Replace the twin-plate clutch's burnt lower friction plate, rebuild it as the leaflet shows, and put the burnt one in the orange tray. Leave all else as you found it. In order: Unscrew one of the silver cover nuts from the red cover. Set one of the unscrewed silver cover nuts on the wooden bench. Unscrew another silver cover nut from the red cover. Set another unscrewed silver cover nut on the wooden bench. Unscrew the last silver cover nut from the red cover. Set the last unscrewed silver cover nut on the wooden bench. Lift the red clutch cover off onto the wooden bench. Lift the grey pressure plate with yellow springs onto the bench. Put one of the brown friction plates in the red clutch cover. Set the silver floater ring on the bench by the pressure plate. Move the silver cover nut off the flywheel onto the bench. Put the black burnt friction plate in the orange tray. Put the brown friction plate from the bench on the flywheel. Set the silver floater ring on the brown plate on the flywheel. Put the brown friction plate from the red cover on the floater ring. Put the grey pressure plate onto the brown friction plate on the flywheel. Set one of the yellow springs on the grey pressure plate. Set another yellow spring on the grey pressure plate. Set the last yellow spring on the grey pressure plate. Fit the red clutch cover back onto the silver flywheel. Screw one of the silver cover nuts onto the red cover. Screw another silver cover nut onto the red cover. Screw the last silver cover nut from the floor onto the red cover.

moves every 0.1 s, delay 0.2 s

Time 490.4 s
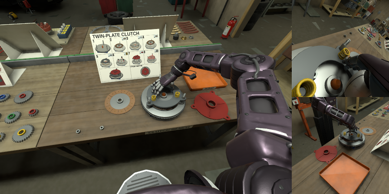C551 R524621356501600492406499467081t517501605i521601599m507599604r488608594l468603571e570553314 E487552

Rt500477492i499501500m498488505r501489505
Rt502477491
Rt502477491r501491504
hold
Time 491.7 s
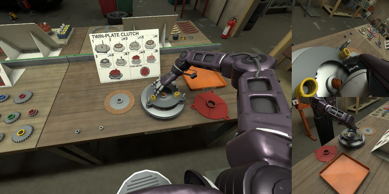C551 R524621356502600492406499467081t522475597i519600599m504600603r489596601l468603571e570553314 E487552

hold
R500498500501495498500
R501497501501489496500
R501497501501486496500
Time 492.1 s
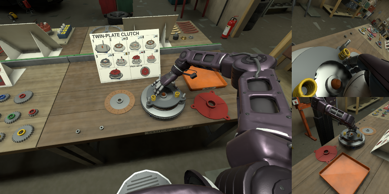C551 R524621356502600492406499467081t515474596i519600599m503600603r489596601l468603571e570553314 E487552

R502497501500487496500
R502498500500492497500
hold
hold
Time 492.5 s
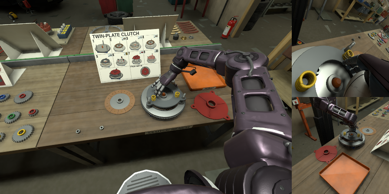C551 R526620357508599494413504451081t515474596i519600599m503600603r489596601l468603571e565552316 E487552

hold
Rt499501501
Rt498507504
Rt498515508
Rt498521507
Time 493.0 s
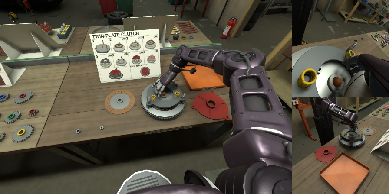C551 R526620357510599494414505449081t514476597i519600599m503600603r489596601l468603571e564552317 E487552

Rt498527506
Rt499526503
Rt500520501
hold
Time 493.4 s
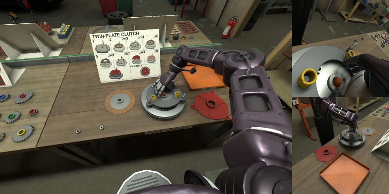C551 R526620357510599494414505449081t512501605i519600599m503600603r489596601l468603571e564552317 E487552

hold
Rt501486499
Rt501498499
Rt500511500
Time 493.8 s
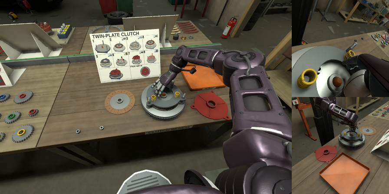C551 R526620357510599494414505449072t512515605i519600599m503600603r489596601l468603571e564552317 E487552

Rt500516500
Rt500513499
Rt500506499
hold
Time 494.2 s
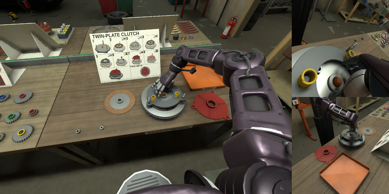C551 R526620357510599494414505449064t512523605i519600599m503600603r489596601l468603571e564552317 E487552

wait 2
R499501499
R499503499e498500501
R499504499e498499500
R499504499
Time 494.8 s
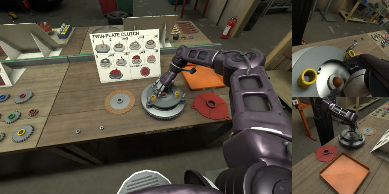C551 R526621357510599494414505449062t512526604i519600599m503600603r489596601l468603571e564553317 E487552

R499505498
R500505499
R500504499
R499505499
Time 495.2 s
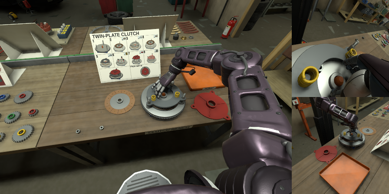C551 R526623357510599494414505449062t512526604i519600599m503600603r489596601l468603571e563553317 E487552

R499505499
R499505499
hold
hold
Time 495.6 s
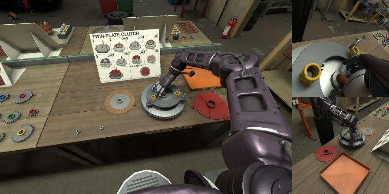C551 R526625357510599494414505449062t512526604i519600599m503600603r489596601l468603571e563555317 E487552

Rt500492500
R499501499t500491500m501500501
hold
hold
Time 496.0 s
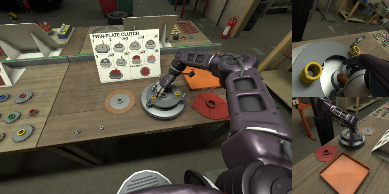C551 R526625357509599494414505449067t512520604i519600599m503600603r489596601l468603571e562555317 E487552

hold
hold
Rm500499500
Rm499499500
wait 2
Rm499499500
R500502499
Rm499498501
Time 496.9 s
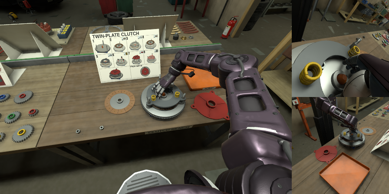C551 R526625357509599494414505449071t512517604i519600599m503600603r489596601l468603571e562555318 E487552

hold
Rm499498502
hold
Rt499500500m500497502
R499502499t499487502i501510493m500513495r498514492
Rt502478501i502509494m500518490r497517489
Rt507472498i502509493m501518489r496517489
Rt514467494i503509493m501518488r494517488
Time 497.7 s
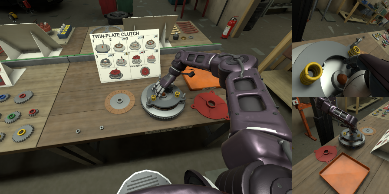C551 R526625357509599494414505449077t511515606i520604597m503605603r489600599l468603571e563555317 E487552

Rt517459489i504509492m501518488r492516488
Rt518459488i504512490r489516488
Rt521459487i504515487m499518488r485515488
Rt523458486m497518488
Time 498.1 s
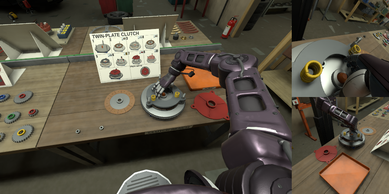C551 R526625357510599495414506449079t513515607i521605595m505606602r491601598l468603571e562555317 E487552

Rt522456484i503515487m496518488
Rm495518488
hold
hold
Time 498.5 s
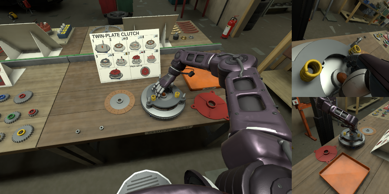C551 R526625357509599495415505448080t514514607i521605595m504606603r490600598l468603571e562555317 E487552

R499500497
R499498497
hold
R499496497
R500495497
R500494497
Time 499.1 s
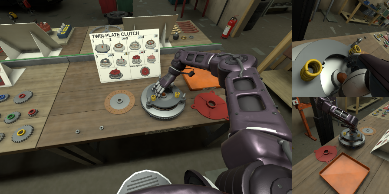C551 R526625357509599495415505447080t514514607i521605595m504607603r490600598l468603571e562555317 E487552

R500493497
R499492497
hold
hold
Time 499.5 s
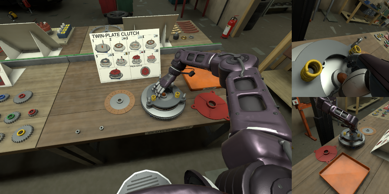C551 R526625356510599495415506447080t514514607i520605594m503607603r489600598l468603571e563554316 E487552

R499492497501503501500
R499491498502503502500
R499490498
R499489498502503502500
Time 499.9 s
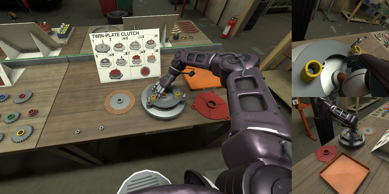C551 R526625356510599496415506447079t514514607i520605594m503607603r489600598l468603571e563554316 E487552

R499488498502503503500
R499486498502503503500
R499486498502503503500
R499486498502503503500
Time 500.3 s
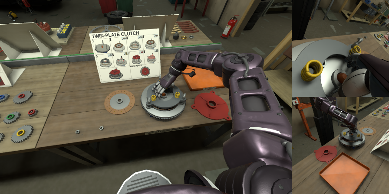C551 R526625356509600498415506447079t515514608i520606594m503607603r488600598l468603571e565553315 E487552

hold
R498488498501503502500
hold
hold
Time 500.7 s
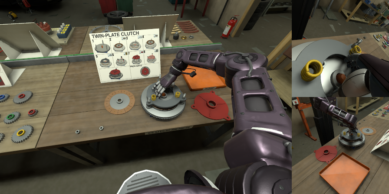C551 R526624356508600500415507447079t515514608i520606594m503607603r488600598l468603571e566553315 E487552

R499488499
R499487499501503502500
R499486498
R499486498501503502500
R499487499501503502500
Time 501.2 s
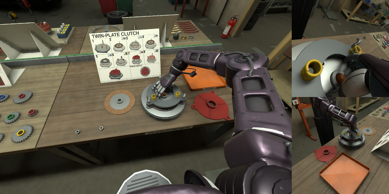C551 R526623356508600500415507447079t516515608i520606594m503607603r488600598l468603571e566553315 E487552

R499487499
R498486499501503502500
R498486498
R498487498501503502500
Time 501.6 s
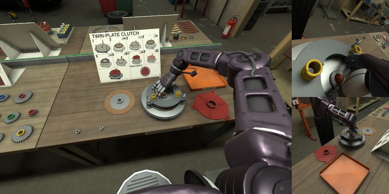C551 R526622357507600501415507447079t516515608i521606594m503607603r488600598l468603571e567552314 E487552

hold
R499490498500503502500
hold
hold
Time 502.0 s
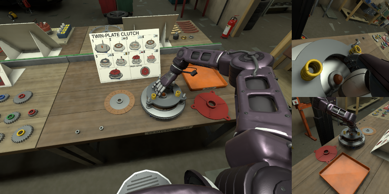C551 R526621357507600503415507447079t516515608i521606594m503607603r489600598l468603571e568551314 E487552

R499490498
R498489498
R498488499
R498488499
R498489499
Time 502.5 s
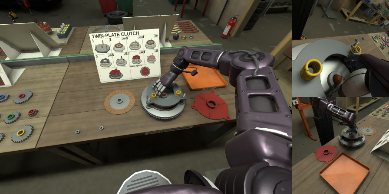C551 R526621357506600502415507447079t516515608i521606594m504607603r489600598l468603571e568551314 E487552

R499489498501503501500
R499489498
R499488498
R499488498
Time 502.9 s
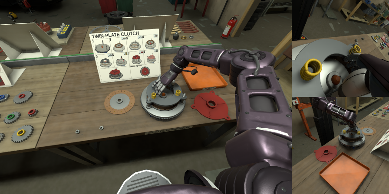C551 R526619357507600504415507447079t517515608i522606594m504607603r489600598l468603571e568550314 E487552

R499489498
R499489498500502502500
R499489498
hold
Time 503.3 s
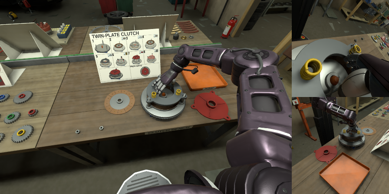C551 R526618357507600504415508447079t517515608i522606594m504607603r489600598l468603571e569550314 E487552

hold
hold
hold
R500492497
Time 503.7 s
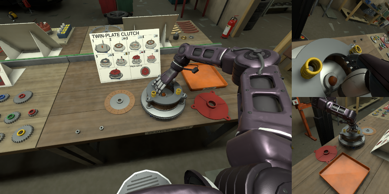C551 R526617357506600504415507447079t518515608i521606594m504607603r489600599l468603571e569549314 E487552

R500490497
R500489498
R500489498
R499489498
R499489498500501501500e499493500
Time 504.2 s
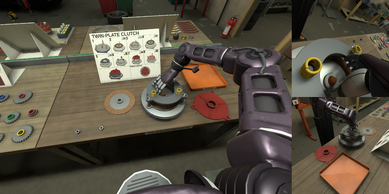C551 R526616357506600504415507448079t519515608i521606594m504607603r489600599l468603571e569549313 E487552

R499488498
R499489498
R499488498
R499488498
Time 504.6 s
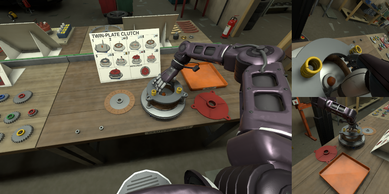C551 R526614357506600504415507447079t519515608i521606594m504607603r489600599l468603571e569547314 E487552

R499488498
R499488498
R500488497
R500482497
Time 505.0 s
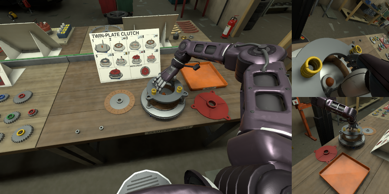C551 R526612357506600504415508447079t520515608i521606593m504607603r489600599l468603571e569546314 E487552

R500482497
R500484497
R500488496499501501500
R499489498
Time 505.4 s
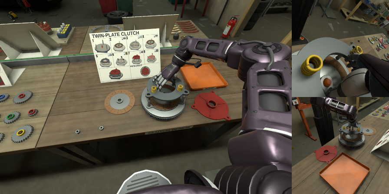C551 R526609357506600504415508448079t522516608i520607593m502607603r488599599l468603571e570544313 E487552

R498489498
R497489498
R498490497499500502500
hold
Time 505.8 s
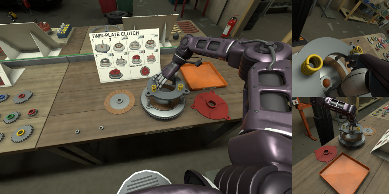C551 R526607357506600504415507448079t522516608i520607593m502607603r488599599l468603571e570544313 E487552

hold
hold
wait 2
R499492496
R498491495
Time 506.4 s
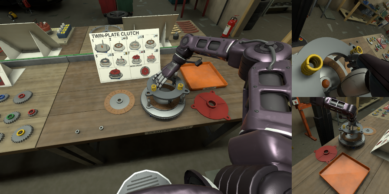C551 R526607357505600504415506448079t522516608i520607593m502607603r488599599l468603571e570544313 E487552

hold
hold
R499493497
hold
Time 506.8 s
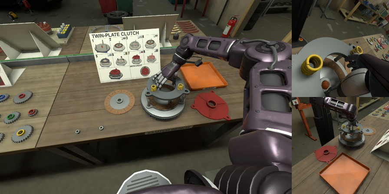C551 R526607357505600504415507448079t522516608i520607593m502607603r488599599l468603571e571544312 E487552

hold
R498492497
R496492497
R493492495
R491492494
R489492493
R487492493499500502500
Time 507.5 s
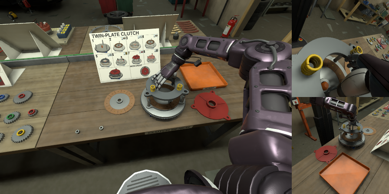C551 R524607356506600503415507448079t522516608i520607593m502607603r488599599l468603571e571543313 E487552

R485492492e496495501
R482492491
R480492491
R479493490
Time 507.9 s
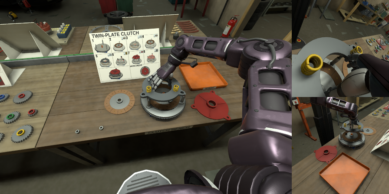C551 R518606354505600503415506448079t523516608i520607593m502607603r488599599l468603571e569542313 E487552

R479493490499501501500
R477493490
R475492490
R474492489e489493504
